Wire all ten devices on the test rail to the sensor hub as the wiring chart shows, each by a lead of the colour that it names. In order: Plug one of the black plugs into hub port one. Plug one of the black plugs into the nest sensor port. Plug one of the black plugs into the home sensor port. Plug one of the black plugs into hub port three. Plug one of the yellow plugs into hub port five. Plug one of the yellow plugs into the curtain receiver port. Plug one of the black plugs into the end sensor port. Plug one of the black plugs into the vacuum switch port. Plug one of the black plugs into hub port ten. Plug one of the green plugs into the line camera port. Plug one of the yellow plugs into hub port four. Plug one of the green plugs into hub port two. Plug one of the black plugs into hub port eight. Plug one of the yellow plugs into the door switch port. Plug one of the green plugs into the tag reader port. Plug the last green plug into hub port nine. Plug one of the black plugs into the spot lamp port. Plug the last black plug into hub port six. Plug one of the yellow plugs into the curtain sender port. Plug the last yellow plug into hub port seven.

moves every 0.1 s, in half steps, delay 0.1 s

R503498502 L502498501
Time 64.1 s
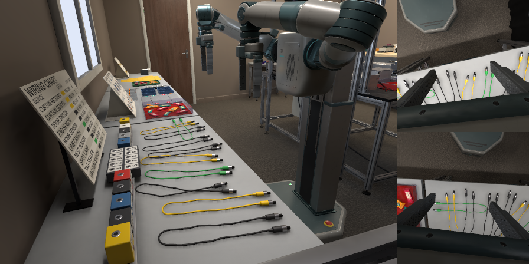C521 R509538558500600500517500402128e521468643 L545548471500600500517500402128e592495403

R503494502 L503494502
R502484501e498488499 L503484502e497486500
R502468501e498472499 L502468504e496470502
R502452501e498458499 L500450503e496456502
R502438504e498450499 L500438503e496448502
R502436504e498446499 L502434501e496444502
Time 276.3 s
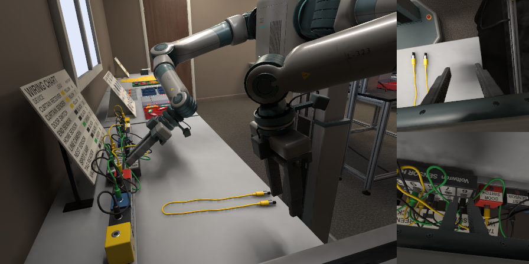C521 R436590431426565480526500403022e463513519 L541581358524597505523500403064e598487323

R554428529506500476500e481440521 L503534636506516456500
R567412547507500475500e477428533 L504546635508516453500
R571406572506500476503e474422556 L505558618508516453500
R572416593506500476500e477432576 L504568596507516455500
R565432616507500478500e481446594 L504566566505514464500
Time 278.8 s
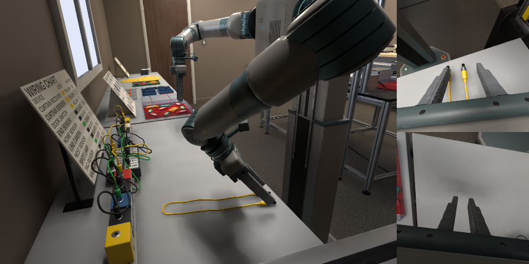C521 R473571558497600499526499403025e506487637 L541599388564577504507500400064e546498335

R521528643507500478500
R518530633507500478500
R515532621507500478500
R512530593506500482500
R508528565505500486500
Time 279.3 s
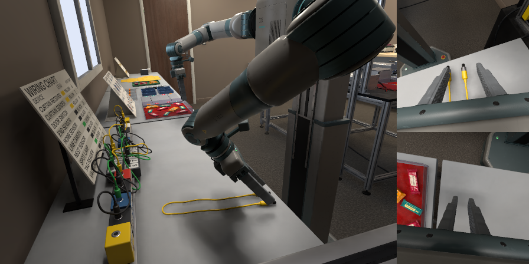C521 R476578585513599503526499403025e521488645 L541599388564577504507500400064e546498335

R505518536
R504508518
hold
hold
hold
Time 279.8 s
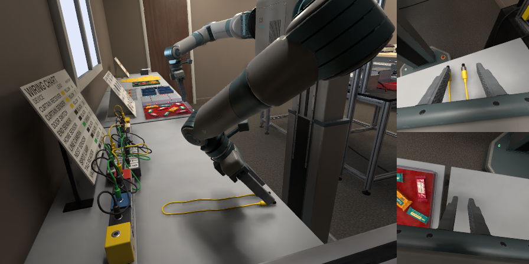C521 R477580590517599504526500403025e523489645 L541599388564577504507500400064e546498335

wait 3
R502498497 L502500497
R502498494
hold
R502498497
hold
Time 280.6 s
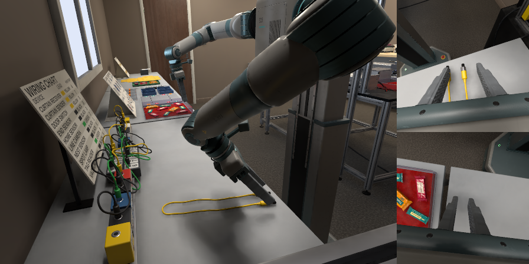C521 R477580589516599504526500403025e522489645 L541600388564577504507500400064e546498335

hold
L503516500500500500461
L503534500
L503542500
L503536500
L503526500
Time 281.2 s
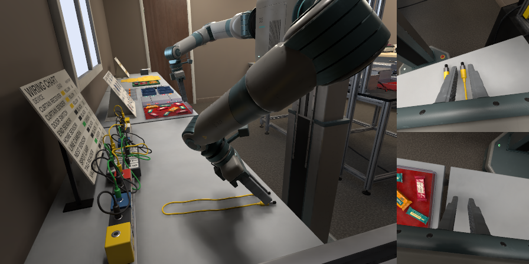C521 R477580589516599504526500403025e522489645 L541604388564576504507500400025e545502336

L503516500
L503508500
hold
hold
L503500500500500500475
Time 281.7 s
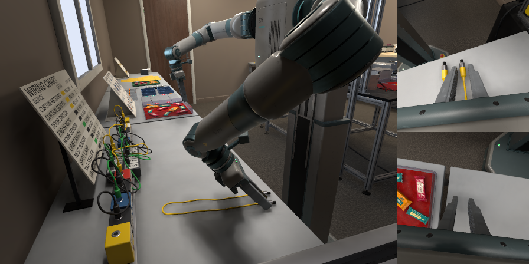C521 R477580589516599504526500403025e522489645 L541607388564577504507500400025e544503337

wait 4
L501498498
hold
hold
L495472496498500509500
L486442492498498519500
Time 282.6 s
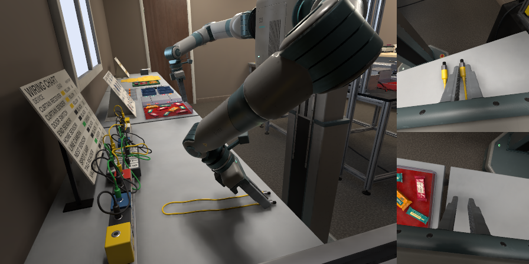C521 R477580589517599504526500403025e522489645 L541607387564577504507500400014e545502336

L465416483496498532500
L447408474495496539500
L427410467493496545500e563430468
L415418460493494548500e562436472
L405426457493494548500
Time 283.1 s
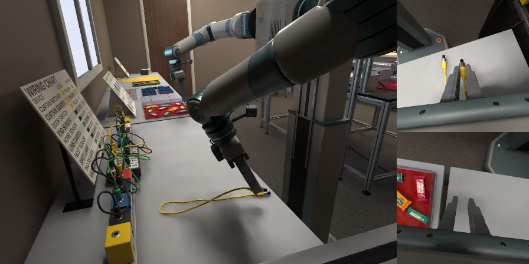C521 R477580589516599504526500403025e522489645 L530589382540592502510498400014e558489329

L400434453492494549500
L397442453492496549500
L394446451492496549500
L392454450492496549500
L389458447491494551500e535490491
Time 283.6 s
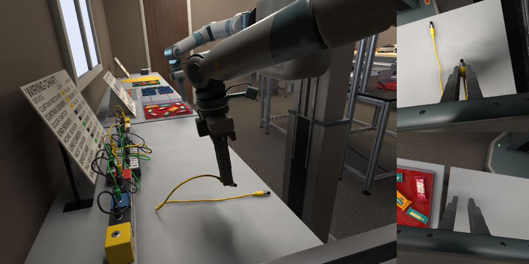C521 R477580589516599504526500403025e522489645 L508577372507600497514496401014e568483326

L388464449492494552500e531492493
L386468448492496552500
L386472448492496552500
L385478449491496551500
L385488449491494551500
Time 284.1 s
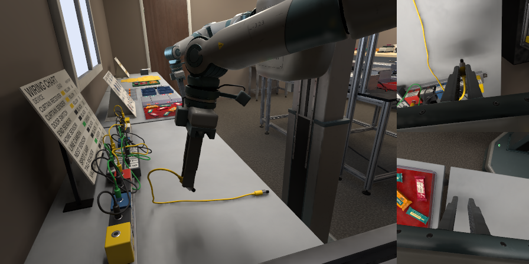C521 R477580589516599504526500403025e522489645 L484571361472596491519496402014e573483325

L384496448492494552500e498520499
L385506449492496552500
L387516450492496552500
L399534457492496552500
L413544466492496549500
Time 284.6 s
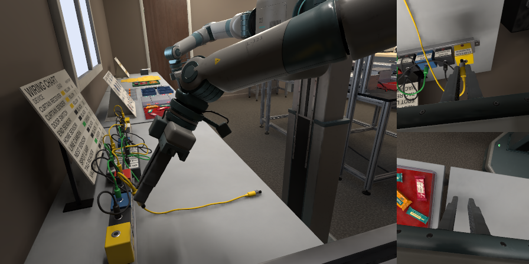C521 R477580589516599504526500403025e522489645 L460573350441579484524498403013e571489325

L439548478494498541500
L460542489496498532500
L482530497
hold
L500504500499500504500
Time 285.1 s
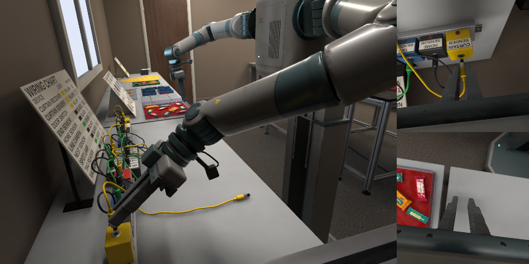C521 R477580589516599504526500403025e522489645 L451581347426565480526500403013e570500326

hold
hold
hold
L503504500502500501500
L503508500502500504500
L503512500
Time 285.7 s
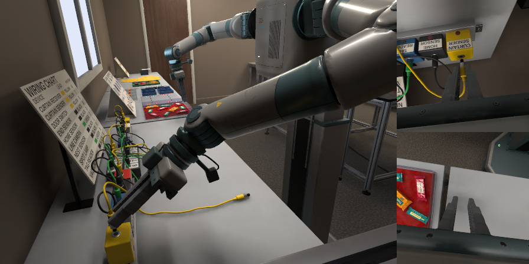C521 R477580589516599504526500403025e522489645 L451581347426564480526500403013e570501326

L503516500
L500518500
L500522500
L500526500e486508505
L500532500
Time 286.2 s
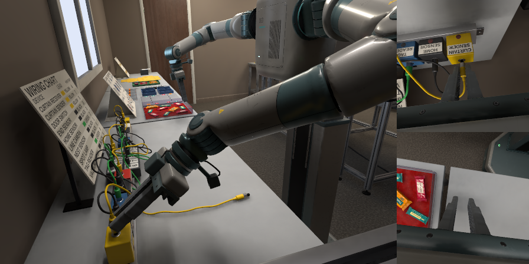C521 R477580589516599504526500403025e522489645 L452584347425563480526501403013e570503327

L501528498501500498500
L501524498
L501508498
L501498498
L501496498
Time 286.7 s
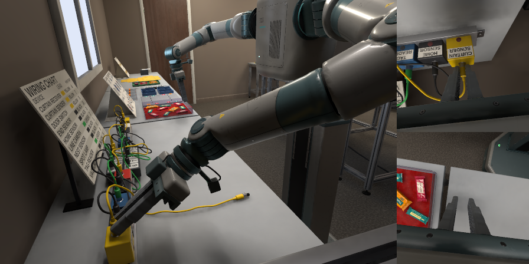C521 R477580589516599504526500403025e522489645 L452586347424562480526501403013e570503327

hold
hold
hold
L500496500500500500510
L500496500500500500508
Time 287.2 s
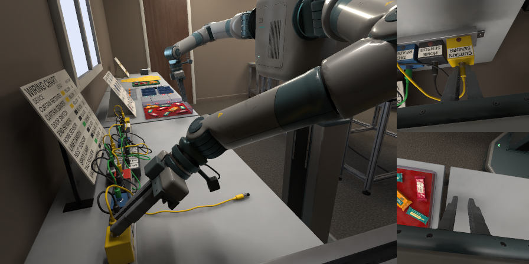C521 R477580589516599504526500403025e522489645 L452586347425563481526501403013e570502327

hold
hold
L512486501501500496500
L528468506503500487500
L549446512507498475500
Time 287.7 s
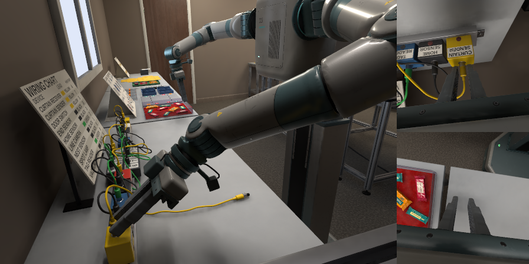C521 R477580589516599504526500403025e522489645 L452585347426564481526501403021e570500326

L566436523510498465500
L580436534513498457540
L589448546514498453540e505432494
Re494500498 L597466555516498449537e498444499
L600480560516498449500e490454503
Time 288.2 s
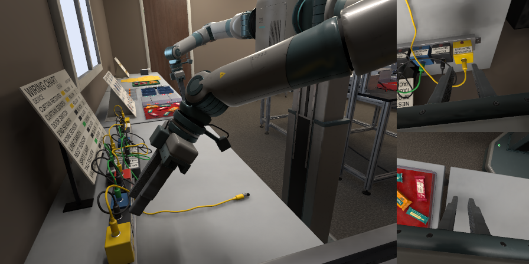C521 R477580589516599504526500403025e522489645 L466573353445582486528502404064e574487325

L601492566516498449500
L601502566516498449500
L600510567516498449500
L598516566516498449500
L596522569516498449500e456490511
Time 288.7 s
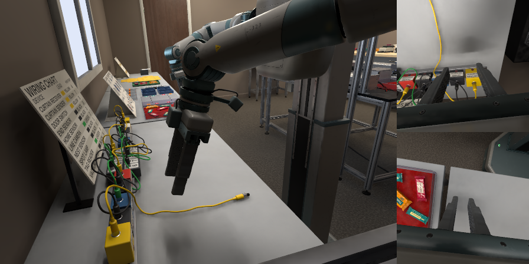C521 R477580589516599504526500403025e522489645 L485573366476597496530503405064e570483326

L594526568515496448500
L593530567515496448500
L593536567516496449500
L591540565515498451500
L588544563515498451500e443526519
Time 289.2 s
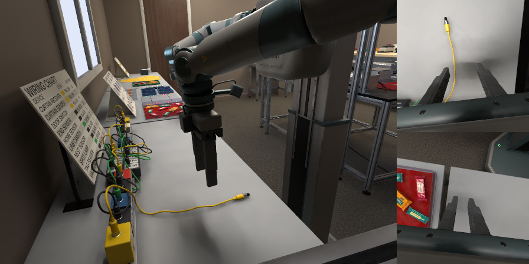C521 R477580589516599504526500403025e522489645 L504579380511599507534503406064e561484328

L585550560515498451500e439532523
L580556560515496451500e436538527
L574562555515496451500
L565566547517496452500
L547562537515498458500
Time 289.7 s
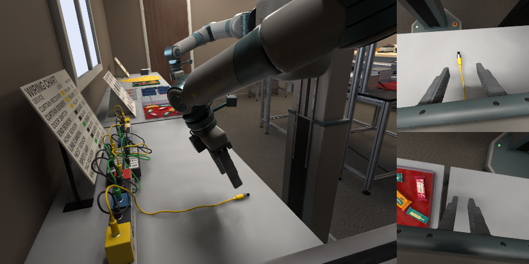C521 R477580589516599504526500403025e522489645 L520590392544588518536501407064e548492333

L531554522510498467500
L516538512507500478500
L509522505
hold
hold
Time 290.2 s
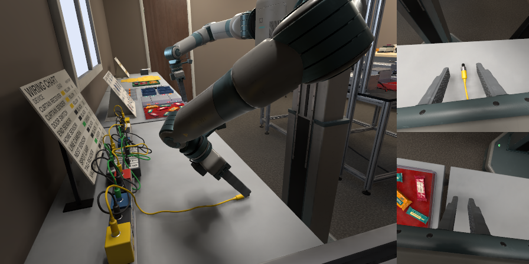C521 R477580589516599504526500403025e522489645 L525599396560577524537500407064e541500338

hold
hold
L501516498500502500461
L501534498500504500500
L503542500
